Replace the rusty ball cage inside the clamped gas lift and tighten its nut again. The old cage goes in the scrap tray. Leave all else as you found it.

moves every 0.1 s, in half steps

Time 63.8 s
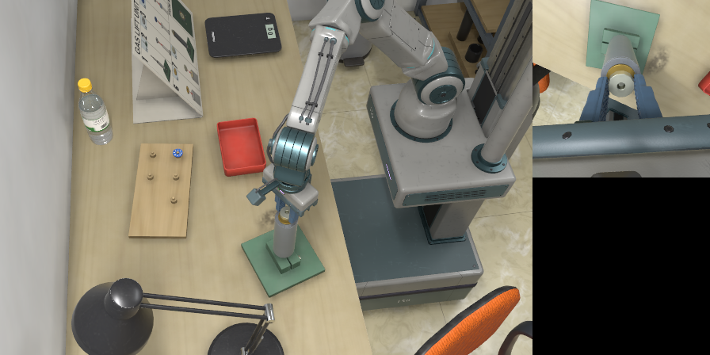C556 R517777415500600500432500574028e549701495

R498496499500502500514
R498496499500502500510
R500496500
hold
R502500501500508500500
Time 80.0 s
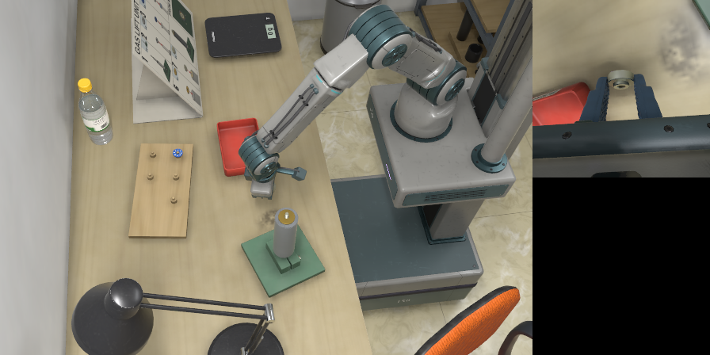C556 R508822459514596524488526404028e558704471

R485500487496482467500
R485500487496480465500
R485502489496480465500
R484502491496480467500
R484502491496482467500
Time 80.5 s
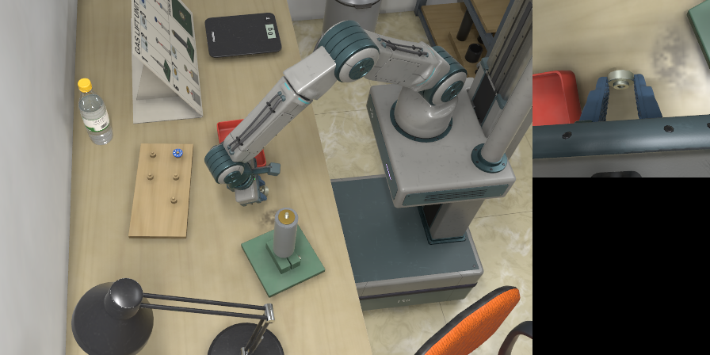C556 R504822456538589525513522403028e545716472

R484504491494482467500
R484506491494480465500
R483506493496480465500
R482506490496480467500
R482510492496482467500
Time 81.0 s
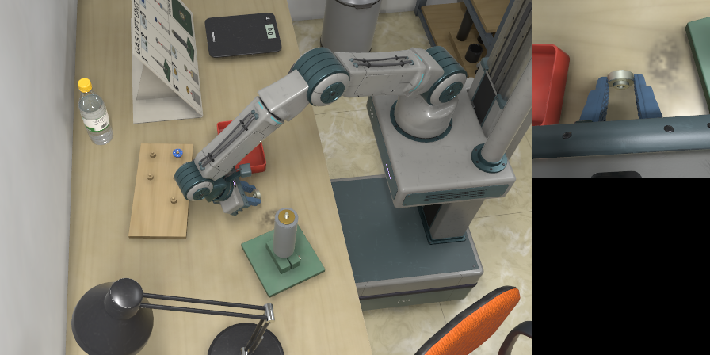C556 R500824453559575530536509407028e533734471

R483512495497484470500
R489518496498488479500
R494518498498492487500
R500512500
R500504500501498498500
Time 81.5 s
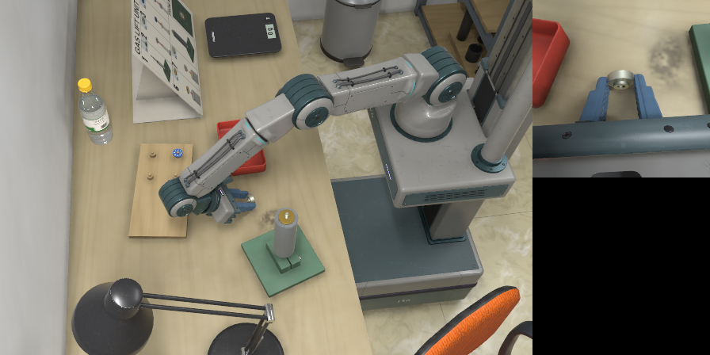C556 R497827453568565535546500411028e527750470

hold
R500500500500500500500
hold
R500504500
R500508500
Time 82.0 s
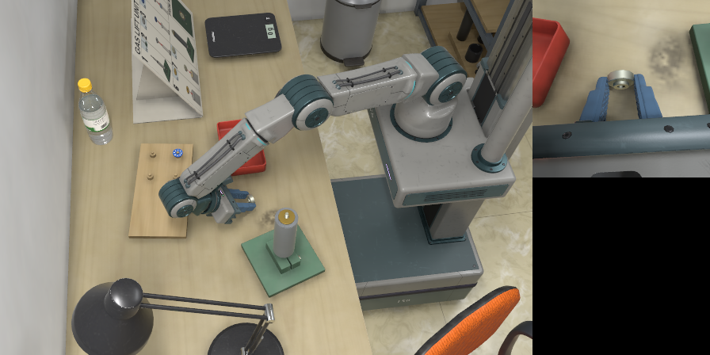C556 R497828453568564535546500411028e527751469

R500510500
R500510500
hold
R500502500
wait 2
R500504500
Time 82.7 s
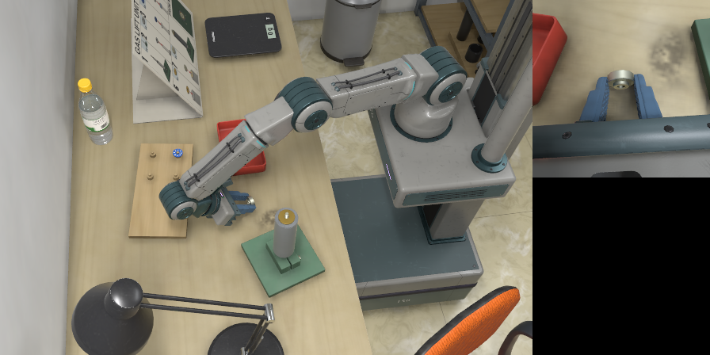C556 R497830453568564535546500411028e527752469

hold
R500506500
hold
hold
R500504500
R500502500499500502518
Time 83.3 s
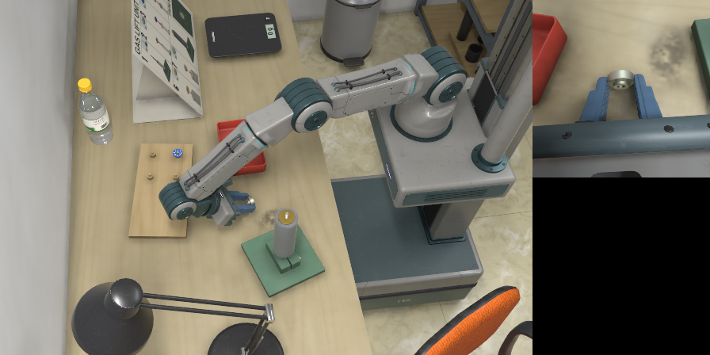C556 R497830453568564535546500411028e527753469

hold
R500500500500500500500
hold
hold
hold
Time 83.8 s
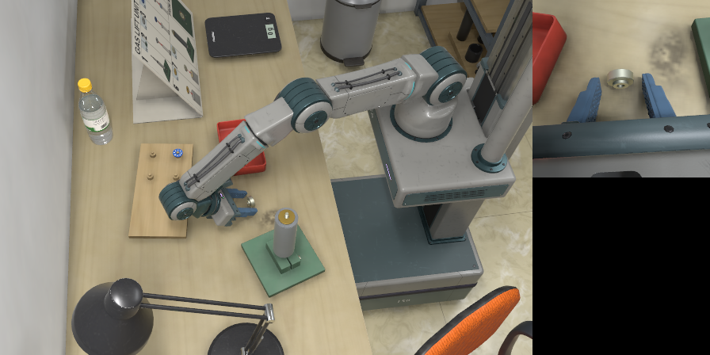C556 R497830452568564535546500411046e527753469

R500496500496500505500
R502492501494500513500
R501490503490500520500
R499492502485500527500
R499494502484500531500
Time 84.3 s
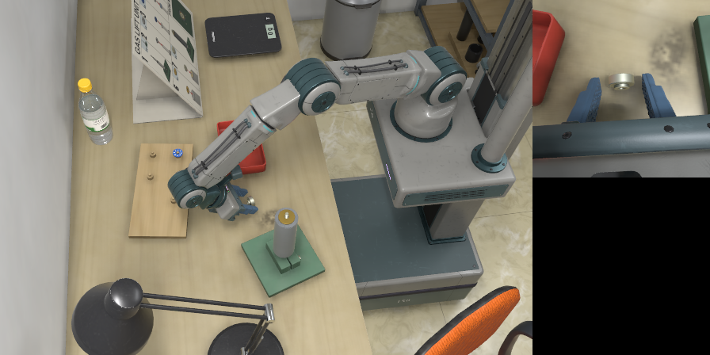C556 R497828453557577529546500411046e530740471

R500494500483498533500
R500496500483498533500
R500494500481500534500
R501494503481500534500
R501496503482500532500
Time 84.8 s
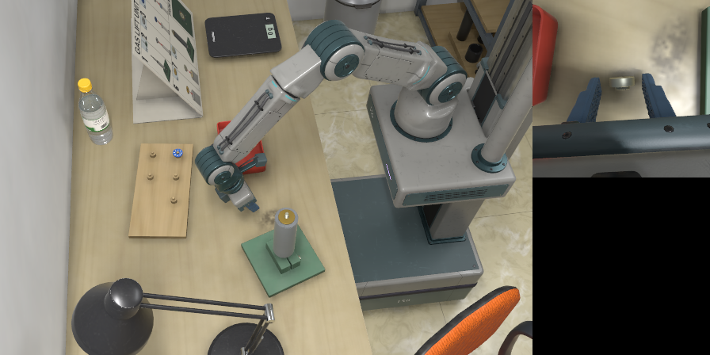C556 R497827453530594516546500411046e540719477

R500498500483500533500
R500496500483500533500
R500496500483500533500
R500498500482500532500
R500500500482498532500
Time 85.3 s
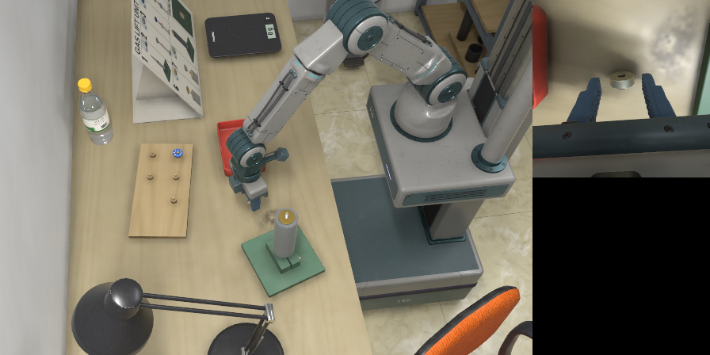C556 R497827453501600500546500411046e550705482

R503498499483498533500
R503498499483500533500
R503498499481500534500
R501500503481500534500
R502500501483500533500
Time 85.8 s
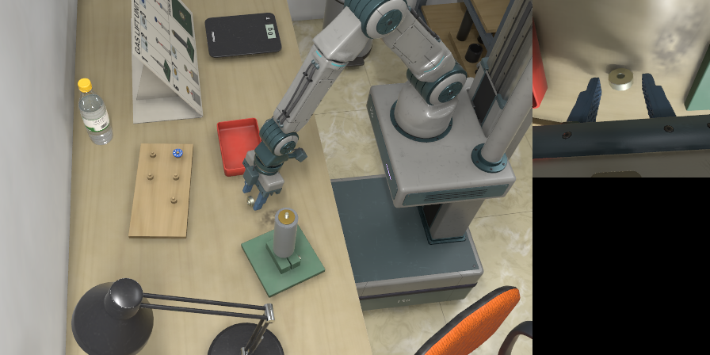C556 R498826453471595485546500411046e558698485

R501500498483500533500
R503500499482500532500
R501500503482500530500
R502502501485500529500
R501504498488500524500
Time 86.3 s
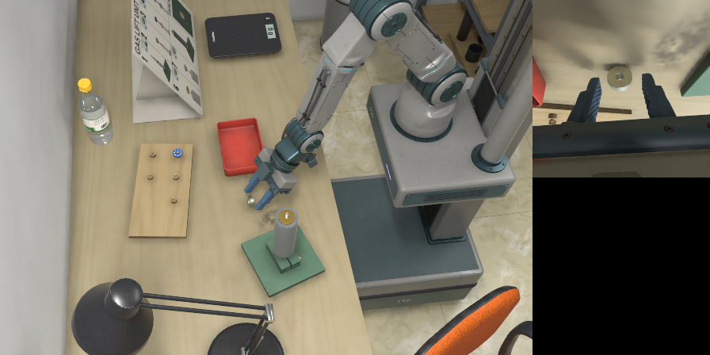C556 R498827453447580473546500411046e560697483

R500504500493500517500
hold
hold
hold
R497510501
R497518501500500500460
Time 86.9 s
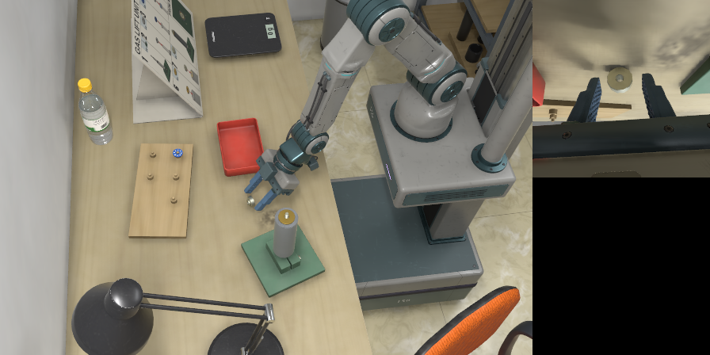C556 R498828453443577471546500411046e558699481

R497516501500500500460
R500504500500500500460
R500500500500500500490
R500500500500500500490
R500500500500500500490
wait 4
R500494500501500498500
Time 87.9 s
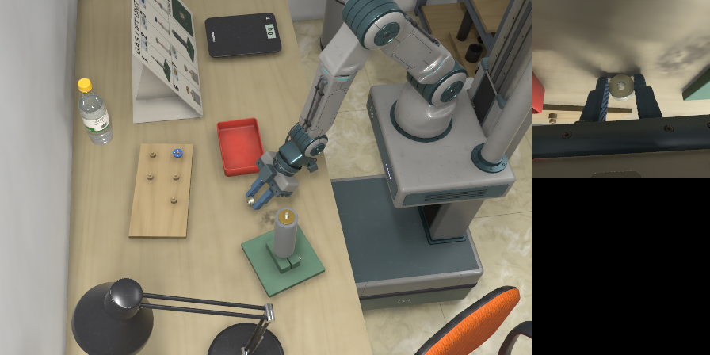C556 R498830454443577471546500411028e557700480

R500488500502500492500
R499486502507500483500
R501490503514500475500
R501494503518500470500
R502494501519500466500
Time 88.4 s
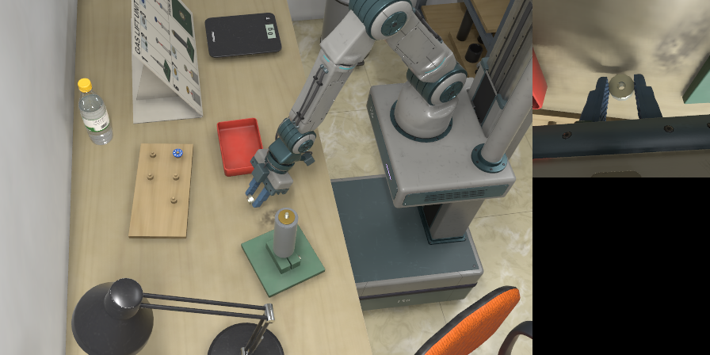C556 R498827454459589480546500411028e560697484

R499494502517500466500
R499496502517500466500
R502498501519500466500
R502498501519500466500
R502498501517500466500
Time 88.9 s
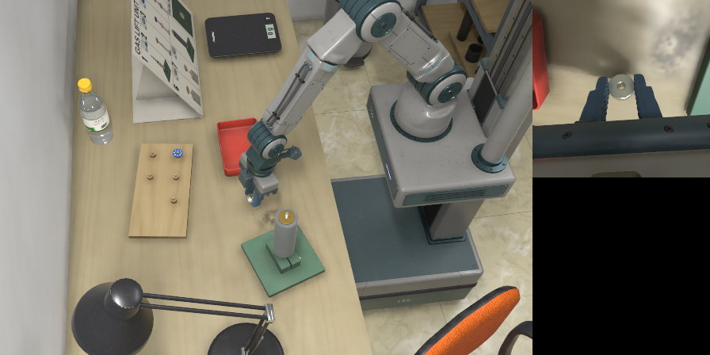C556 R498826453490599495546500411028e555700485

R501498503518500464500
R500498500520500464500
R500498500519500466500
R500500500519502466500
R502500501519502466500
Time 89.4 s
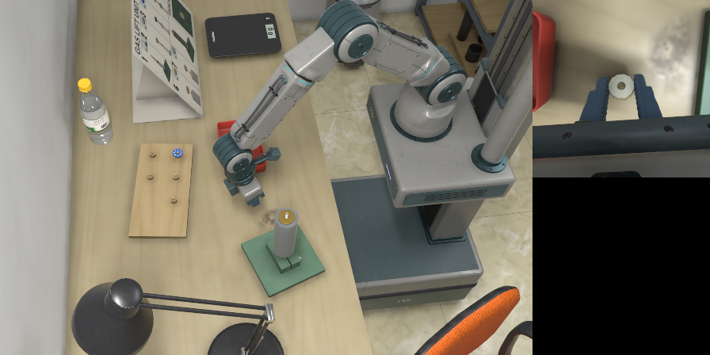C556 R499826453522597511546500411028e545710481

R502502501519500466500
R502500501517500466500
R500502500517500466500
R500502500520500464500
R501502498520500464500
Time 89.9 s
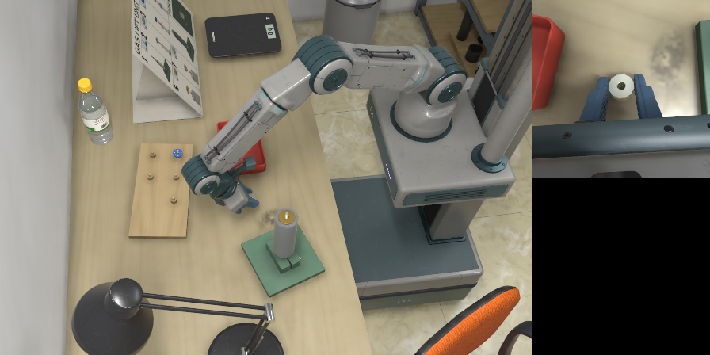C556 R499826453551582527546500411028e535727475

R501504498519502466500
R500506500516502469500
R500508500515500473500
R500510500510500482500
R502512501505500491500
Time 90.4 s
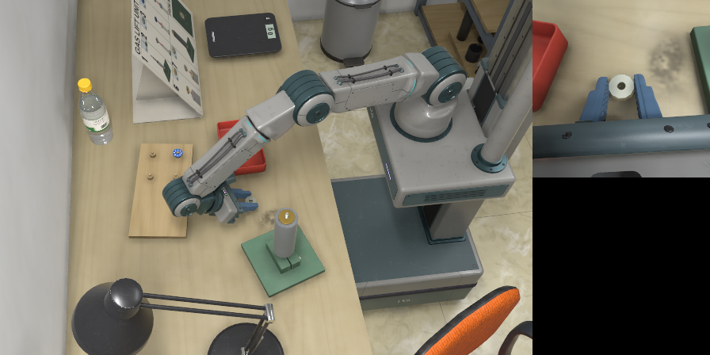C556 R499828453568565535546500411028e528748470

R501508503
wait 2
R500500500
hold
R500502500
R500504500
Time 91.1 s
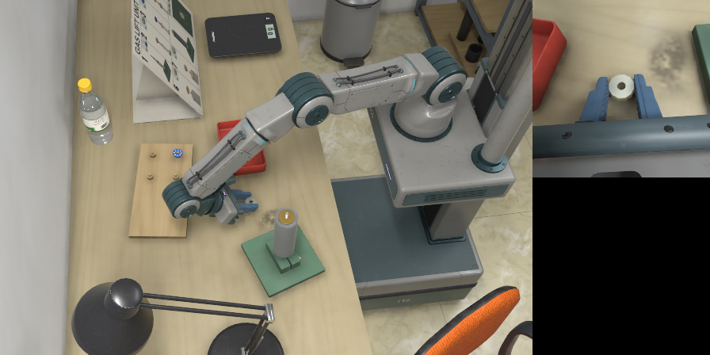C556 R499829453568565535546500411028e527749470

hold
hold
R500500500500500500515
hold
hold
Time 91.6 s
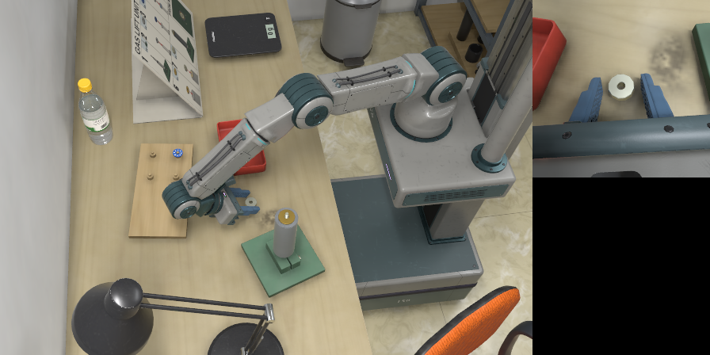C556 R499830453568564535546500411043e527750470

hold
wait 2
R500484500
R500462500
R500438500497498503500
R500420500494496506500
